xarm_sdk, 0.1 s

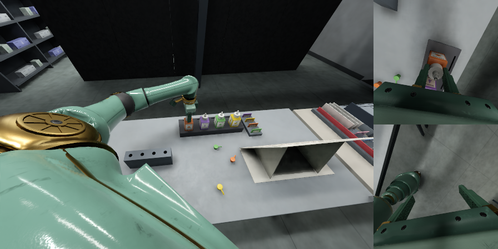R 200 -584 439, 0 0 -100, 0 -100 0, 110. L 496 356 127, 0 1 -100, 66 75 0, 32. Base. Head 39 49. Camera 106 49 636, 51 42 -75, 63 -77 0
right.set_servo_cartesian([199.8, -583.7, 438.8, 179.9, 0.2, 0.0])
right.set_gripper_position(850)
left.set_servo_cartesian([496.2, 355.9, 127.4, 179.7, -0.5, 139.0])
left.set_gripper_position(251)
base.move(0.0, 0.0, 0.0)
head.move(39.3, 48.7)

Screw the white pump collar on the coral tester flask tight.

right.set_servo_cartesian([199.6, -583.4, 439.0, 179.9, 0.2, 0.0])
left.set_servo_cartesian([496.2, 356.7, 127.0, 179.8, -0.6, 139.0])
left.set_gripper_position(359)
base.move(-0.1, 0.1, 0.0)
head.move(39.2, 48.7)
